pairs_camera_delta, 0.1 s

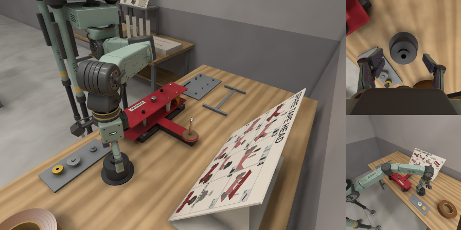R -167 115 567, -5 79 61, 47 56 -68, 94. Base. Camera 522, 5 -79 -61

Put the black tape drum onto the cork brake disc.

position x=-1 y=+14 z=+10
